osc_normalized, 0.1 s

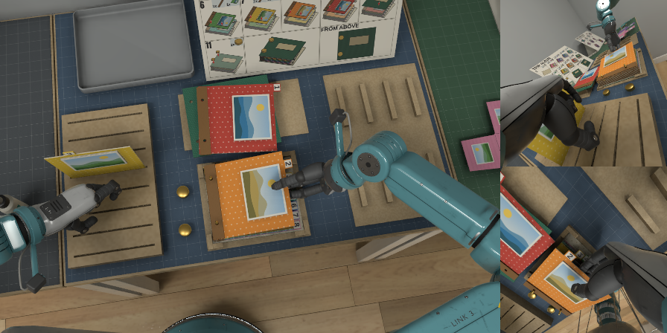R 431 -238 64, -1 93 -36, 0 -36 -93, 16, tips 16 30 124, 22 61 126, 4 61 126. L 432 93 82, 12 -32 -94, -57 75 -33, 27, tips 16 -18 107, 16 -77 107, 6 -43 74. Base. Camera 199 -143 979, 29 -4 -95, -14 -99 0

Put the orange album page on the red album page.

[0.000, 0.002, -0.002, 0.000, 0.000, 0.000, 0.98, 0.006, 0.057, -0.019, -0.003, -0.036, -0.015, 0.000, -0.023, -0.012, 0.000, 0.000, 0.000, 0.000, 0.000, 0.000, 0.43, 0.000, 0.000, 0.000, 0.000, 0.000, 0.000, 0.000, 0.000, 0.000, 0.000, 0.000, 0.000]
